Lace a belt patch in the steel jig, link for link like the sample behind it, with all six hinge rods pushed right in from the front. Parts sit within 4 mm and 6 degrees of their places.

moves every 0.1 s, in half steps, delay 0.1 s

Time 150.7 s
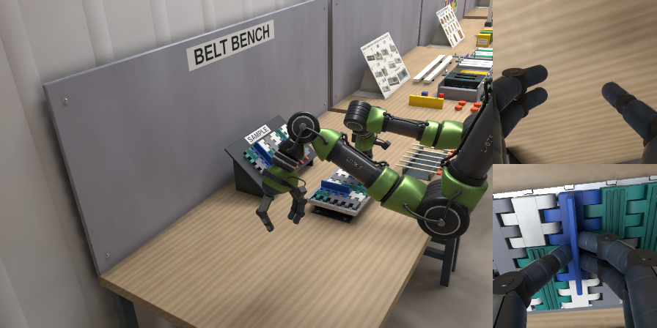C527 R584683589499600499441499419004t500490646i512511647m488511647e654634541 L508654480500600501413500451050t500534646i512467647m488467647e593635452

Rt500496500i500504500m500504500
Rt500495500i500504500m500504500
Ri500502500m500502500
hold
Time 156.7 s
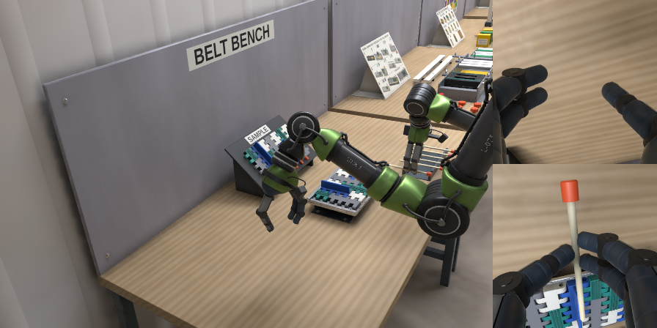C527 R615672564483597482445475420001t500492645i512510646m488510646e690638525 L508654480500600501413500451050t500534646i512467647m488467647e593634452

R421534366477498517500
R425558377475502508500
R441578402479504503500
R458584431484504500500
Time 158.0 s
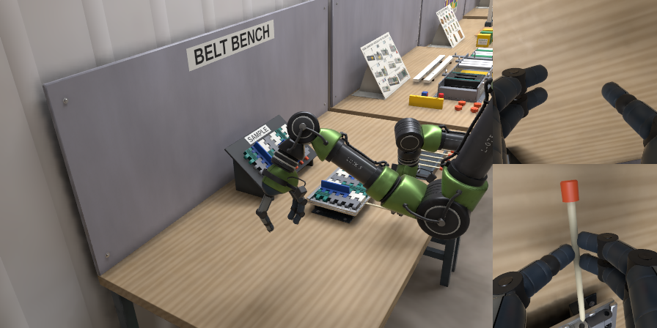C527 R598690536475591466447458426001t500492645i512510646m488510646e688638529 L508654480500600501413500451050t500534646i512467647m488467647e593634452

R484504512
R484502514
R479500515500500500500
R476500521
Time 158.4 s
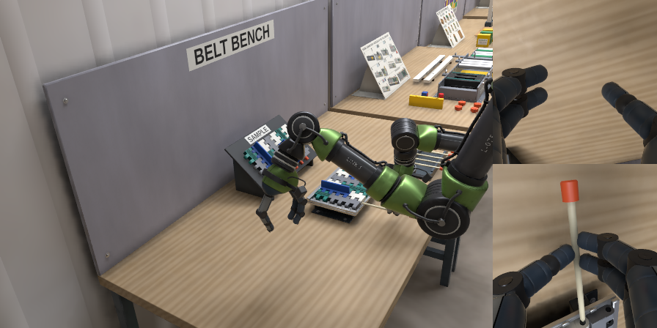C527 R595690538475591466447458426001t500492645i512510646m488510646e685638529 L508654480500600501413500451050t500534646i512467647m488467647e593634452

R464498528
R452498535
R444498541
R441500543t500510496i500490496m500490496
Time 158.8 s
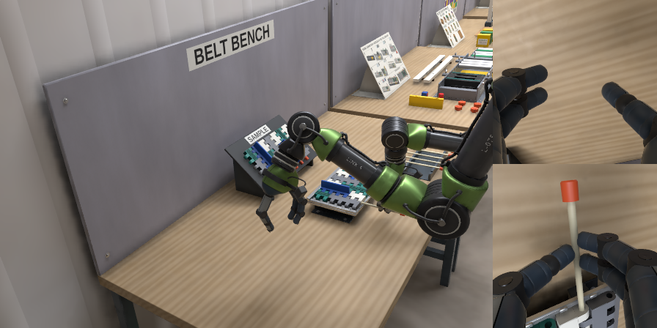C527 R589690543475591466447458426001t500492645i512510646m488510646e679638530 L508654480500600501413500451050t500534646i512467647m488467647e593634452

R451498539500500500500t500503499i500497499m500497499
R464498528t500499500i500501500m500501500
Rt500498500i500502500m500502500
R495498503t500497500i500503500m500503500
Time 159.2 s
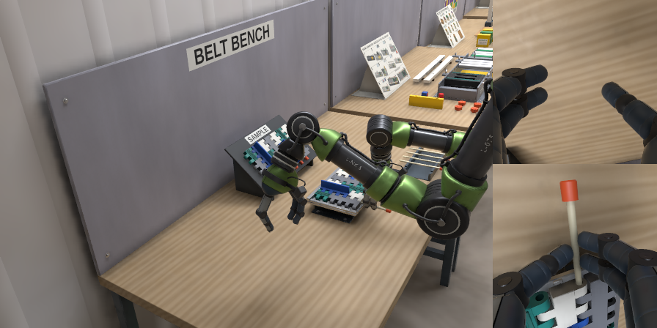C527 R582690548476591465447458426004t500490645i512511647m488511646e669638533 L508654480500600501413500451050t500534646i512467647m488467647e593634452

R513500491t500496500i500504500m500504500
R530500479t500493500i500506500m500506500
R553500462t500494500
R571498450i500503500
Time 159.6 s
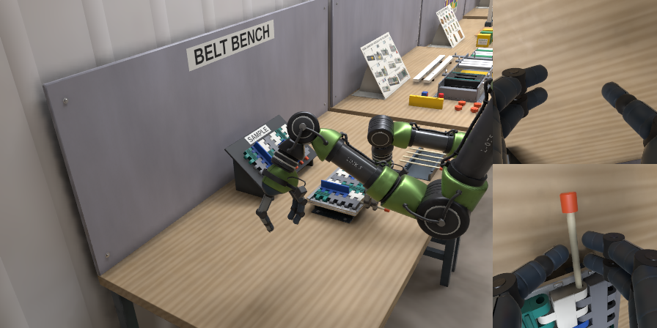C527 R583690547476591466447458426015t500484645i512516647m488516646e670638532 L508654480500600501413500451050t500534646i512467647m488467647e593635452

R583500445t500498500
R581502451
R570508471t500499500
R553512493
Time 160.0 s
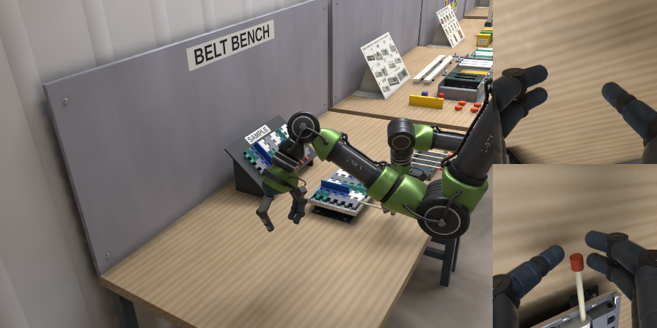C527 R594690540476591466447458426019t500482645i512518647m488518646e683638529 L508654480500600501413500451050t500534646i512467647m488467647e593635452

R526510511
R499506518
R474502526
R456498532
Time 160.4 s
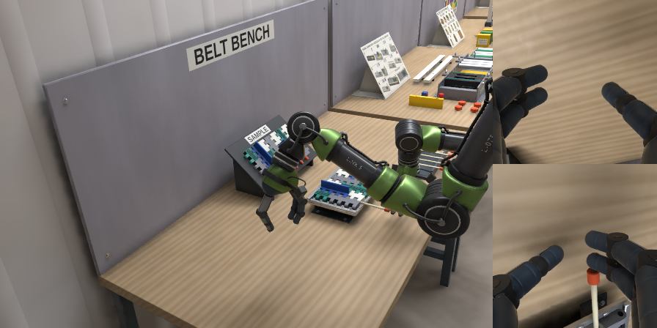C527 R600692540476591466447458426020t500481645i512518647m488518646e688638528 L508654480500600501413500451050t500534646i512467647m488467647e593634452

R444498539
R439496544
R441498544
R448498540
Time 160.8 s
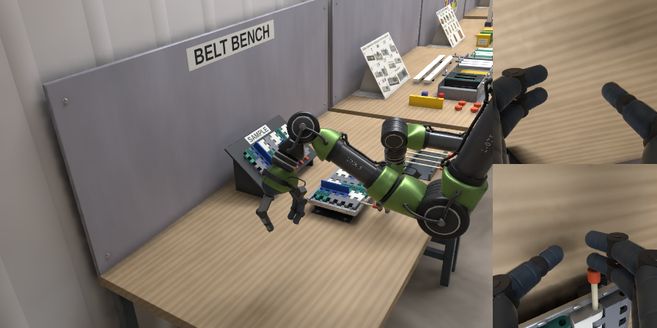C527 R590692547476591465447458426020t500481645i512518647m488518646e679638530 L508654480500600501413500451050t500534646i512467647m488467647e593634452

R464498528
R477498519
hold
hold
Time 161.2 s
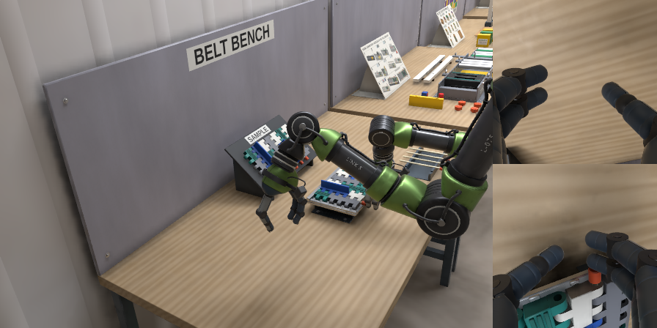C527 R584692551476591465447458426020t500481645i512518647m488518646e671638532 L508654480500600501413500451050t500534646i512467647m488467647e593635452

R500498500
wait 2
R507496496
R515492491
R519486497502500499500t500504499i500497499m500497499
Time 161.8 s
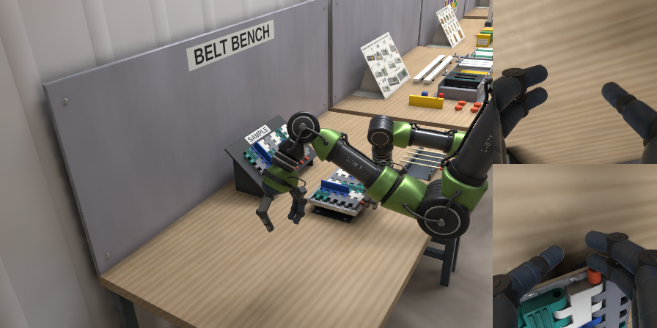C527 R583692552476591466447458426020t500481645i512518647m488518646e671638533 L508654480500600501413500451050t500534646i512467647m488467647e593635452

R525476509t500502500i500498500m500498500
R541462533507500496500t500505498i500496499m500496499
R560452561510500494500t500500501i500500501m500500501
R585458584513500491500t500504499i500497499m500497499
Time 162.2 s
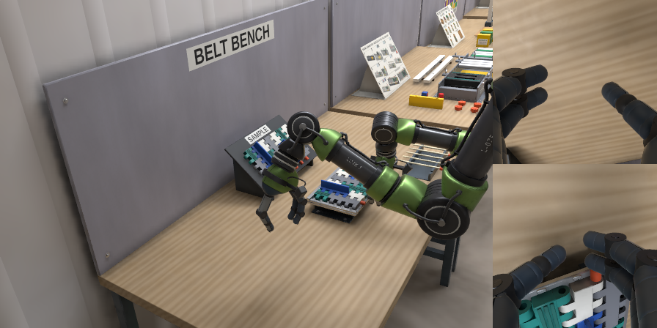C527 R587689553476591467447460425015t500484645i512516646m488516646e673638532 L508654480500600501413500451050t500534646i512467647m488467647e593635452

R603472604516500488500t500498501i500501500m500501500
R613486612518500486500i500501500m500501500
R617494615518500486500
R618498616521500485500
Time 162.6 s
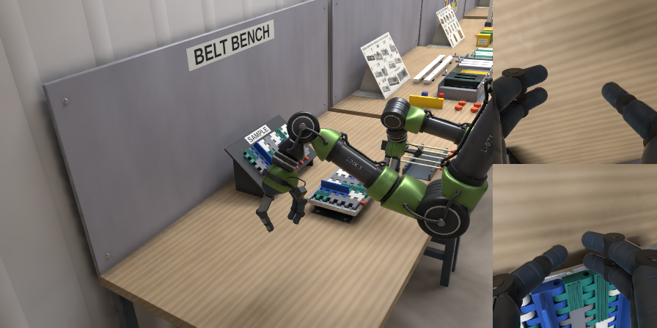C527 R602683568481595474445468423014t500484645i512515646m488515646e679638530 L508654480500600501413500451050t500534646i512467647m488467647e593634452

R618500616521500485500
R618500618521500485500
R618500618521500485500
R618500618521500485500
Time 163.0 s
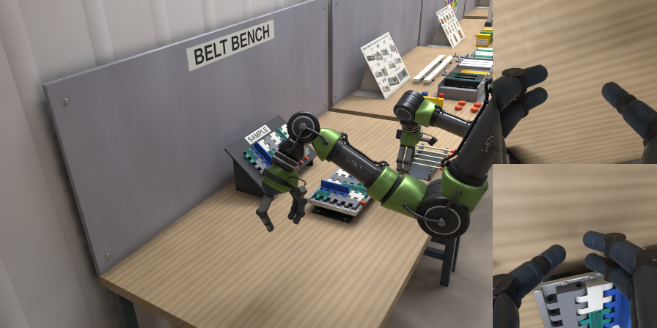C527 R618683585488598483443479420016t500483645i512516646m488516646e683638528 L508654480500600501413500451050t500534646i512467647m488467647e593634452

R617502615521500485500
R608514607520500487500
R595528593518500488500
R571534570513500491500
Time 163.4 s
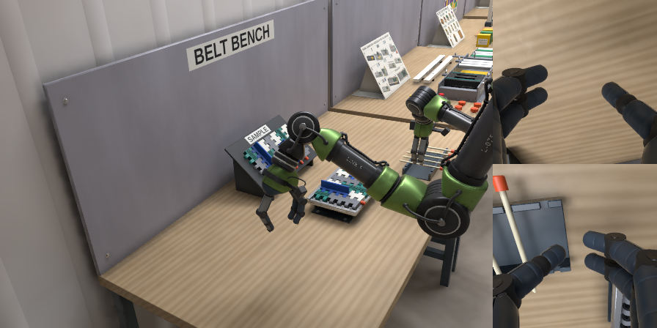C527 R639684607496600494442493419016t500483645i512516646m488516646e682638527 L508654480500600501413500451050t500534646i512467647m488467647e593634452

R544532545
R523522523505500495500
hold
hold
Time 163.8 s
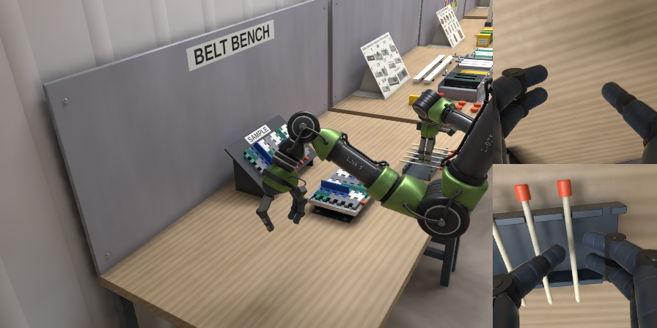C527 R648688616500600499442499419016t500483645i512516646m488516646e681638528 L508654480500600501413500451050t500534646i512467647m488467647e593634452

R502500499502500501500
hold
hold
R502504501
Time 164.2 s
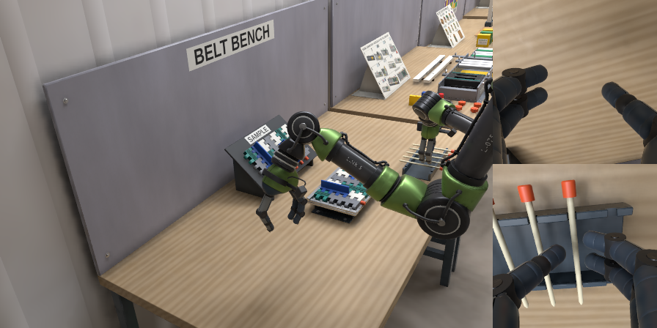C527 R649689616500600500442500419016t500483645i512516646m488516646e682638527 L508654480500600501413500451050t500534646i512467647m488467647e593634452

R502510501
R502518501
R501524498
R501526498
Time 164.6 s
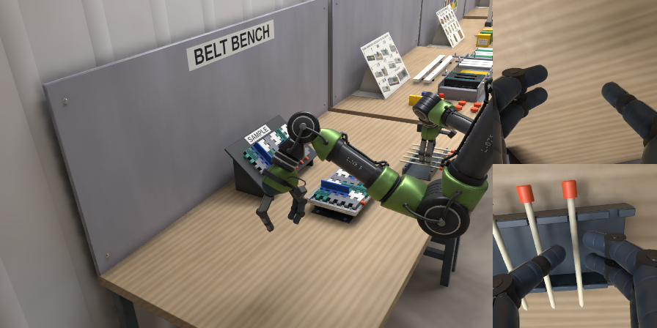C527 R649691617500600500442500419016t500483645i512516646m488516646e682638527 L508654480500600501413500451050t500534646i512467647m488467647e593634452

R501524498t500504500i500496500m500497500
R502518499m500496500
R502512501t500505500i500496500
Rt500505500i500495500m500496500
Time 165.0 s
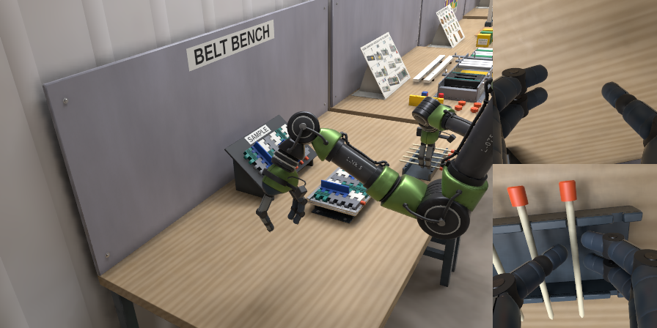C527 R649695616500600500442500419011t500485645i512514646m488514646e682638527 L508654480500600501413500451050t500534646i512467647m488467647e593634452

Rt500505500m500496500
Rt500505500i500495500m500496500
R501500498t500501500i500499500m500501500
Rt500506497i500495498m500496498
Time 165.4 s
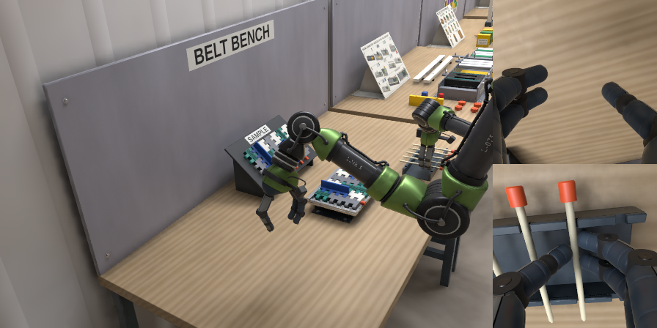C527 R649696617500600500442500419004t500490646i512510647m488511646e682638527 L508654480500600501413500451050t500534646i512467647m488467647e593634452

Rt500512494i500491496m500491496
Rt500515492i500488494m500488495
R502498499i500488494
R502492499t500514493i500487494
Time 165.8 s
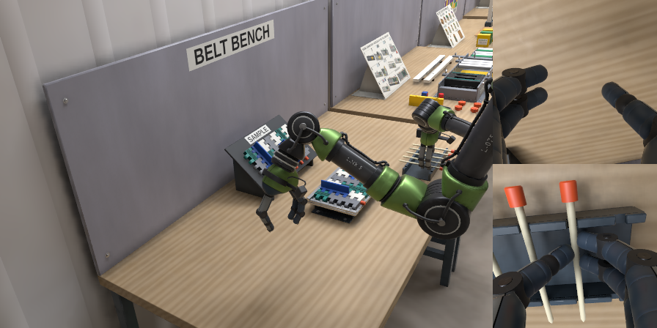C527 R649696617500600500442500419002t500491645i512510647m488510646e682638527 L508654480500600501413500451050t500534646i512467647m488467647e593634452

R501480496499500502500
R494456484
R484432467495500503500
R465418435492500506500
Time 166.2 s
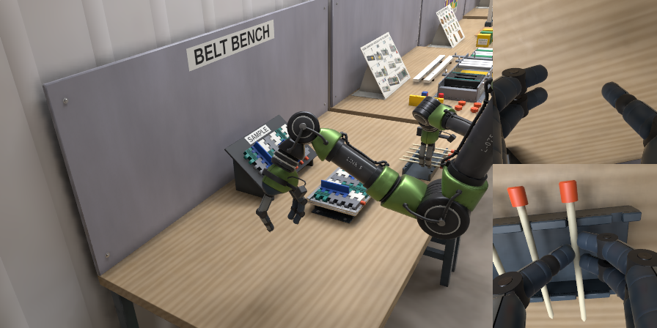C527 R648693616500600500442500419001t500492644i512510646m488510646e682638527 L508654480500600501413500451050t500534646i512467647m488467647e593634452

R448416406487500511500
R434436379482500512500
R427458367480500513500
R421480361478500515500
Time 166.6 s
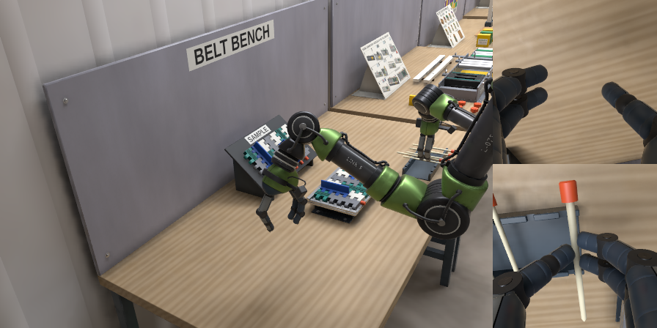C527 R641681603495600495442493419001t500492644i512510646m488510646e685638524 L508654480500600501413500451050t500534646i512467647m488467647e593634452

R419492359478500515500
R417498358478500515500
R415500358478500515500
R415500360478500515500
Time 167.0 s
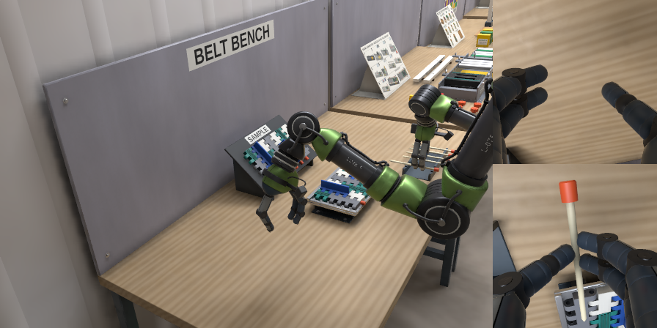C527 R629678583489598486443482420001t500492644i512510646m488510646e690637522 L508654480500600501413500451050t500534646i512467647m488467647e593634452

R414502362478500515500
R417510369478500515500
R420522380479500515500
R438544405484500512500
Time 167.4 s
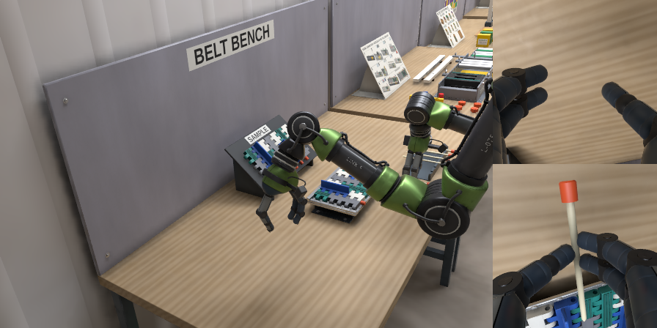C527 R614678558480594474445467423001t500492644i512510646m488510646e692637524 L508654480500600501413500451050t500534646i512467647m488467647e593634452

R456558433487500509500
R477558463
R490544483
R498526493
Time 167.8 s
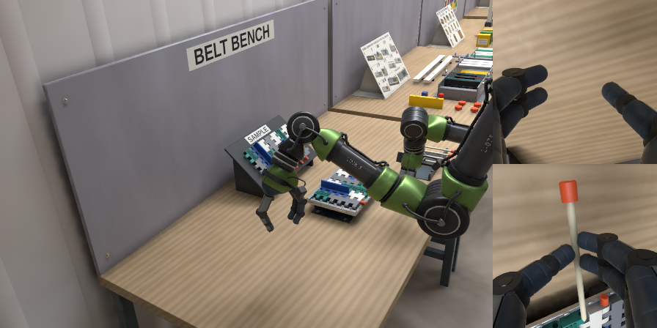C527 R605686545476591467447459426001t500492644i512510646m488510646e691638526 L508654480500600501413500451050t500534646i512467647m488467647e593634452

hold
hold
hold
hold
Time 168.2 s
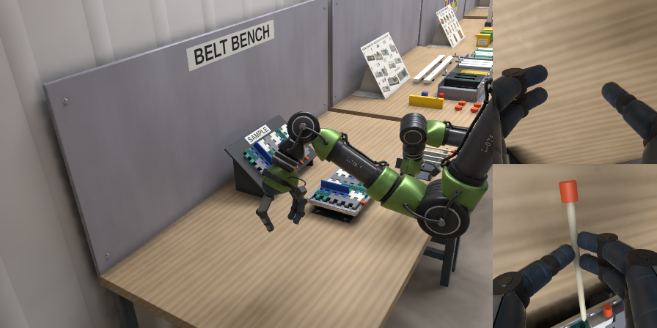C527 R604689545475591466447458426001t500492644i512510646m488510646e691638526 L508654480500600501413500451050t500534646i512467647m488467647e593634452

R500502500
R499504502500502500500t500513494i500486494m500488495
R494504507
R489502510
R485500510
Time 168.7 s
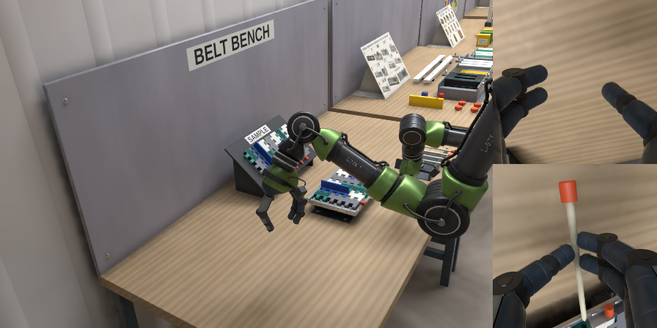C527 R604690545475591466446458427001t500492644i512509646m488510646e691638527 L508654480500600501413500451050t500534646i512467647m488467647e593634452

R484500512
R479498515
R474498520
R464498528
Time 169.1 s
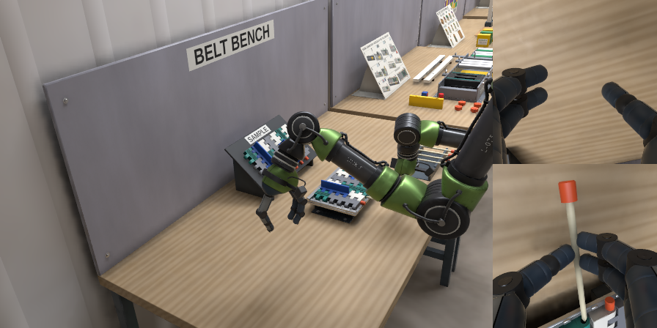C527 R600690547475591466446458427001t500492644i512509646m488510646e688638527 L508654480500600501413500451050t500534646i512467647m488467647e593634452

R452498535
R444500541
R441498543t500510496i500490496m500491496
R449498536t500503499i500496499m500497499
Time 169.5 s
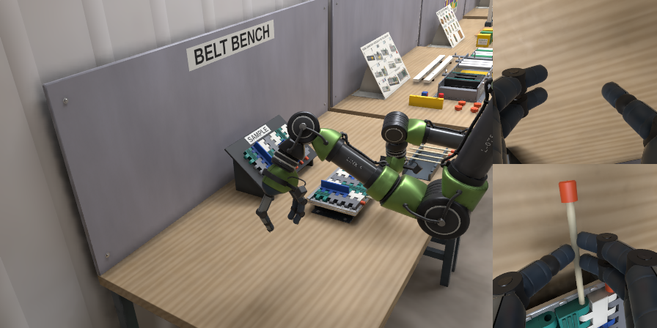C527 R594690552475591466446458427001t500492644i512509646m488510646e680638530 L508654480500600501413500451050t500534646i512467647m488467647e593634452

R464498528t500499500i500501500m500501500
Rt500498500i500502500m500502500
R497498503t500497500i500503500m500503500
R513498491t500496500i500504500m500504500
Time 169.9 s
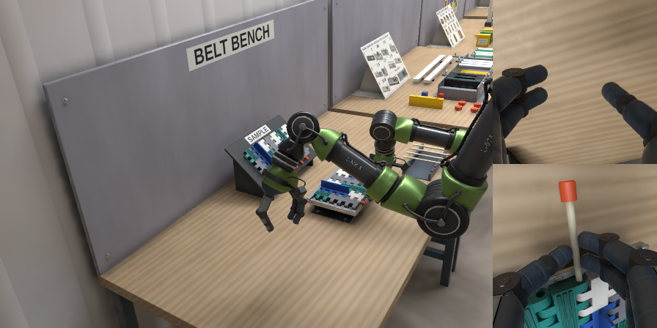C527 R587690557475591466446458427006t500489645i512512647m488512646e672638533 L508654480500600501413500451050t500534646i512467647m488467647e593635452

R530498479t500493500i500506500m500506500
R553500462t500494500m500504500
R571500450
R581500445
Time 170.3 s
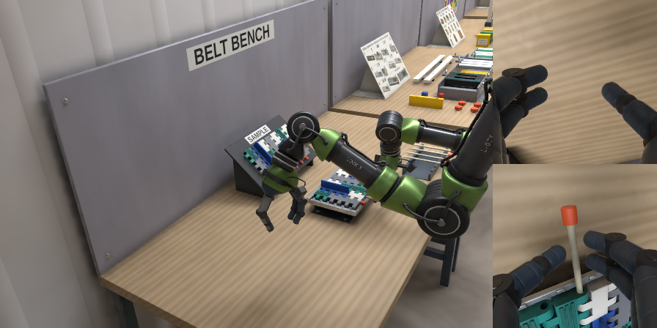C527 R590690555475591466446458427016t500483645i512516647m488517646e676638531 L508654480500600501413500451050t500534646i512467647m488467647e593635452

R579502450
R570508471
R554512491
R527510509
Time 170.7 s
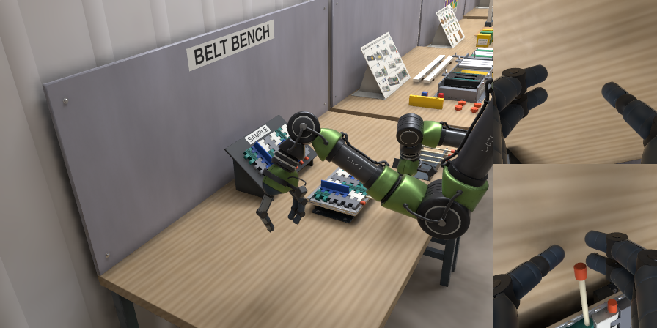C527 R604691547475591466446458427019t500482645i512518647m488517646e689638527 L508654480500600501413500451050t500534646i512467647m488467647e593634452

R499506518
R474502526
R456498532
R446498540
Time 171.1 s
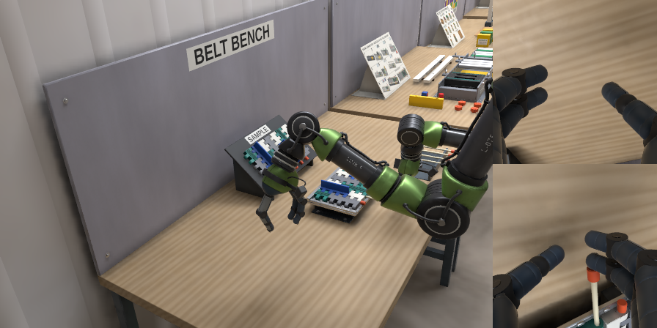C527 R603692550475591466446458427019t500482645i512518647m488517646e690638526 L508654480500600501413500451050t500534646i512467647m488467647e593634452

R438496546
R441498544
R449498538
R464498528
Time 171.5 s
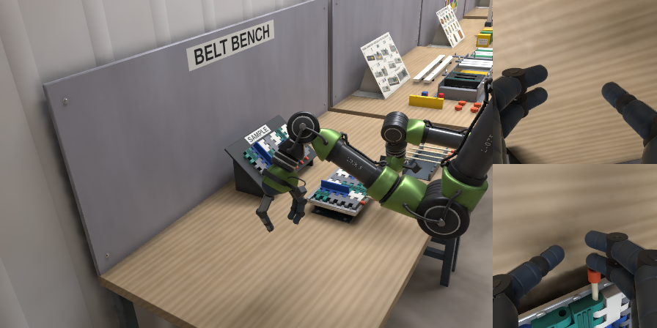C527 R594692557475591466446458427019t500482645i512518647m488517646e680638530 L508654480500600501413500451050t500534646i512467647m488467647e593634452

R477498519
hold
R495498503
hold
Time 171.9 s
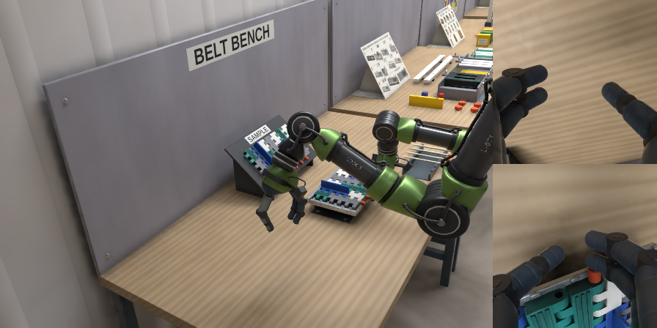C527 R590692560475591466446458427019t500482645i512518647m488517646e674638532 L508654480500600501413500451050t500534646i512467647m488467647e593635452

hold
hold
R509496496
R517494492i500499499m500501500
R519486497t500504499i500496499m500498500
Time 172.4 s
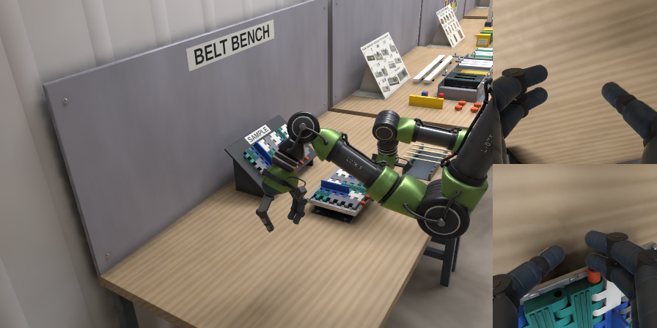C527 R590691560475591466446458427019t500482645i512518647m488517646e674638532 L508654480500600501413500451050t500534646i512467647m488467647e593635452

R525478509502500499500t500501500i500499500m500499500
R540462535507500496500t500505498i500496499m500496499
R563452560510500492500t500499500i500501500m500501500
R585458584513500491500t500504499i500497499m500497499
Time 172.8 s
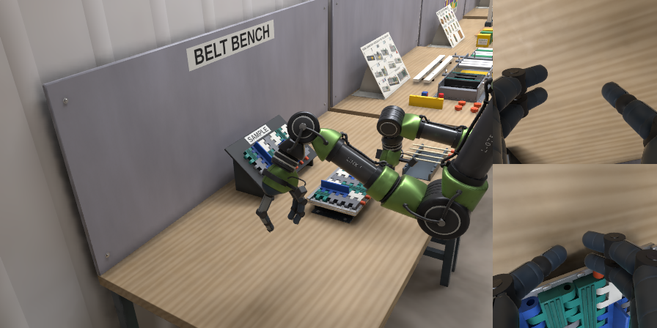C527 R594687562476592468446460426013t500485644i512515646m488515646e676638531 L508654480500600501413500451050t500534646i512467647m488467647e593634452

R602474601516500488500t500507498i500494498m500494498
R611488612518500486500t500509497i500492498m500492498
R617494615518500486500t500496502i500503501m500502501
R618498618519500484500i500506502m500505502
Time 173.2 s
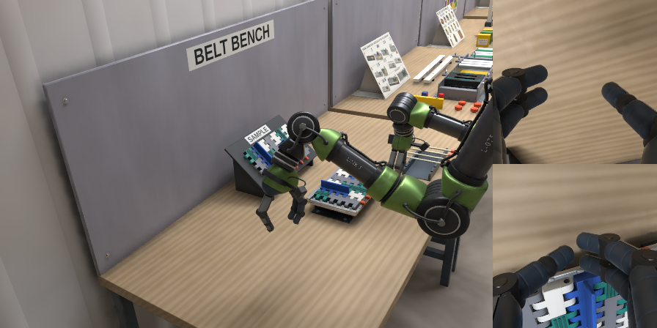C527 R610683579482595476444470423001t500491642i512509644m488510644e680638530 L508654480500600501413500451050t500534646i512467647m488467647e593634452

R618498618521498485500
R616500617521498485500
R616500617521498485500
R618500618521500485500t500499500
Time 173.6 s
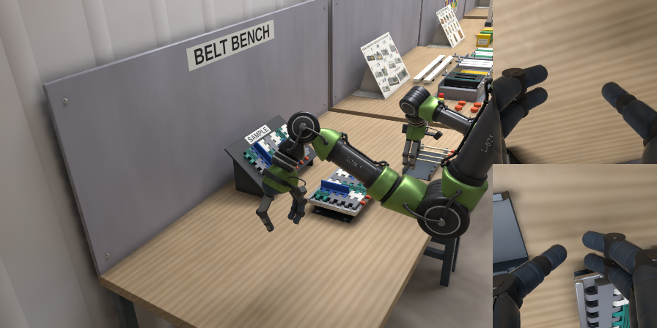C527 R629683598489598485442482420015t500484645i512516646m488515646e681638528 L508654480500600501413500451050t500534646i512467647m488467647e593634452

R617502615521500485500
R608514607520500487500
R595528595518500488500
R571534570513498491500
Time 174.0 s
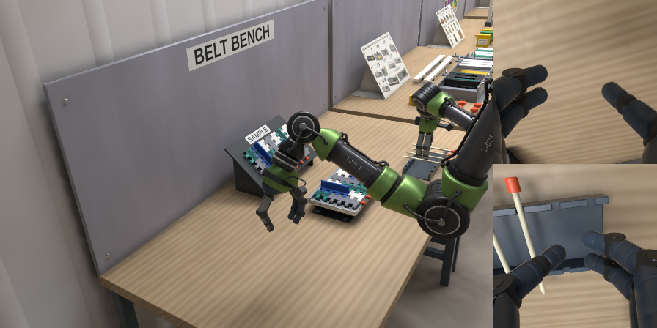C527 R645684615496600494442493419016t500483645i512516646m488516646e680638530 L508654480500600501413500451050t500534646i512467647m488467647e593634452

R544532545510498494500
R523522523
hold
R504504501502500499500
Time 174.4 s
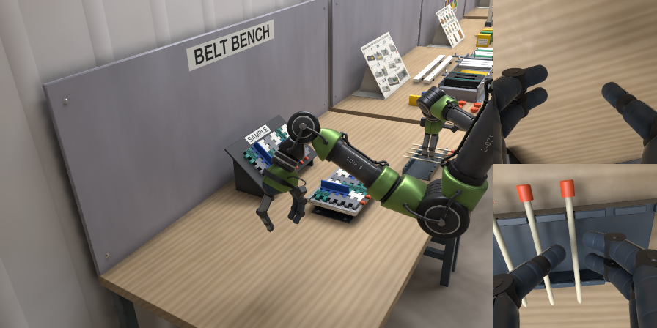C527 R654689624499600499442499419016t500483645i512516646m488516646e679638531 L508654480500600501413500451050t500534646i512467647m488467647e593634452

hold
hold
hold
R500502500
R500508500
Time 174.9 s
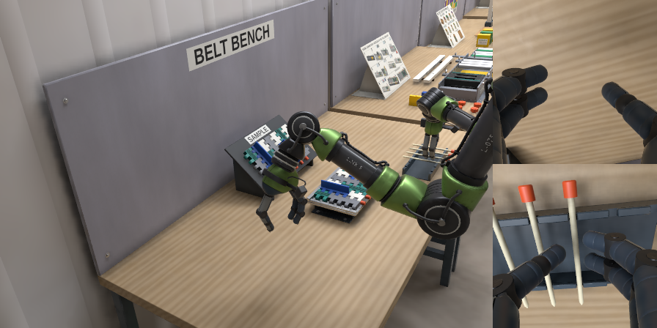C527 R655689625500600500442500419016t500483645i512516646m488516646e679638531 L508654480500600501413500451050t500534646i512467647m488467647e593634452

R500516500
R501524498500502500500
R501526498
R501522498t500504500i500496500m500496500
